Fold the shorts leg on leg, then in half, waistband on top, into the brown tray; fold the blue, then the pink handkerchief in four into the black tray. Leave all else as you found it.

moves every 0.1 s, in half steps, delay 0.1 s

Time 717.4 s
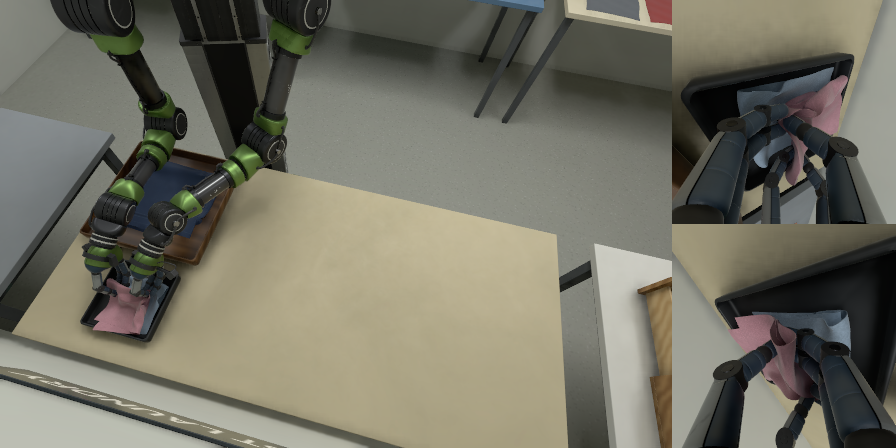C562 R355742326498586450544546577000t500492646i512505647m488506648e375711452 L378741324472588462464453419000t500507643i512496646m488497645e456701425

R500502514 L503504515
R500500514 L503502515
R502500513 L501502516
R502500513 L502502513
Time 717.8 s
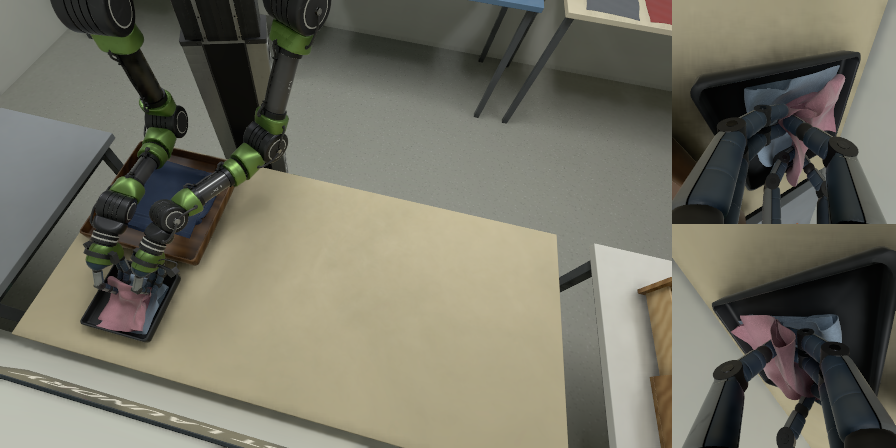C562 R355743328498586450544546577000t500492646i512505647m488506648e375711454 L378742326472588461464453419000t500507643i512496646m488497645e457702427

R502500513 L503504515
R503500515 L503504515
R503500515 L503502515
R502500513 L503500512
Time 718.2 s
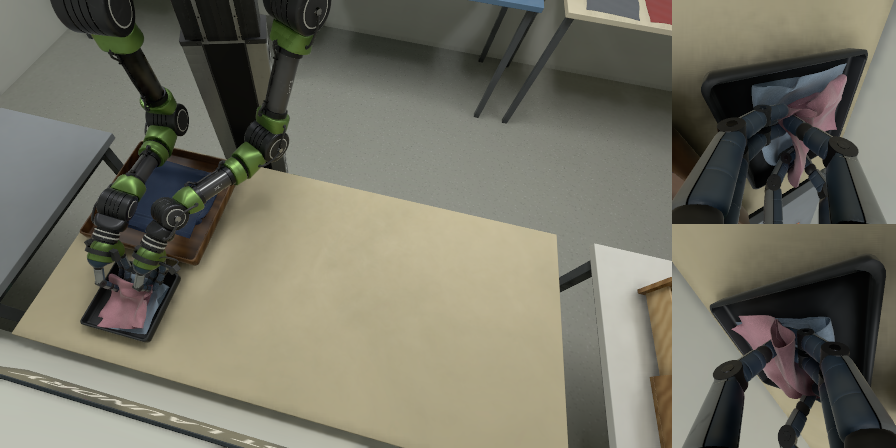C562 R355743330498586450544546577000t500492646i512505647m488506648e376711456 L378743328472588462464453419000t500507643i512496646m488497645e458702428

R502498511 L504500509
L503500508
hold
hold
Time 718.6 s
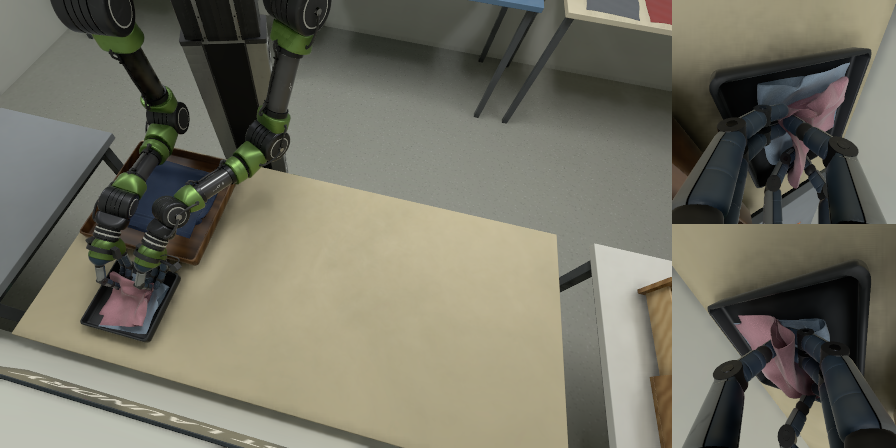C562 R355743331498586450544546577000t500492646i512505647m488506648e376711458 L378743330472588461464453419000t500507643i512496646m488497645e458703429

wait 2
R502498503503500498500 L502498503502500499500
R502498506506500498500 L503498505505500497500
R502498506508500497500 L502498506508500497500
R502498506509500496500 L503500508509500496500
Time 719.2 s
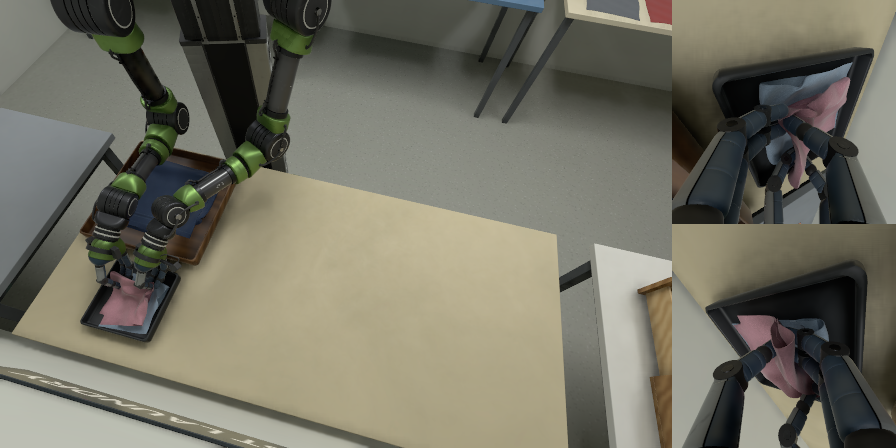C562 R356743331499587451545544578000t500492646i512505647m488506648e376711457 L378743330473589463463455419000t500507643i512496646m488497645e458703429

R503498505509500496500 L504500507511500498500
R503496505511500498500 L504500507511500498500
R502498506511500498500 L504498507511500498500
R502498506511500498500 L503498508509500496500
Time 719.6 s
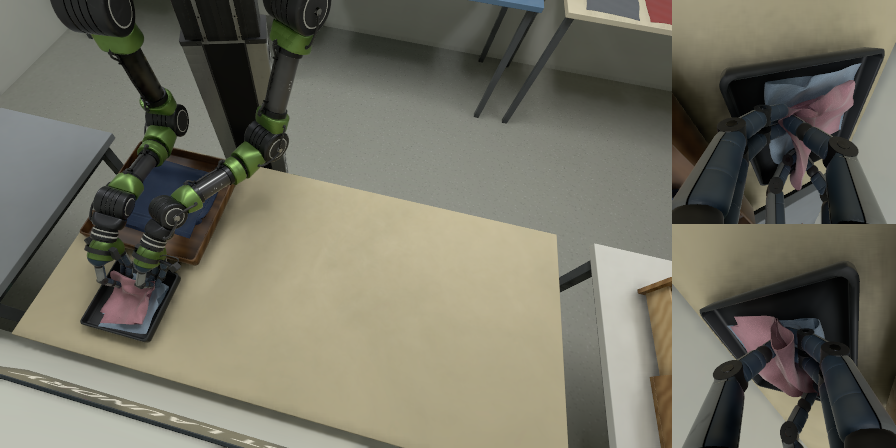C562 R356743332501590456545539580000t500492646i512505647m488506648e376711456 L378744331475591468463460416000t500507643i512496646m488497645e457702428

L503500505508500497500
L502500503
hold
L502498503
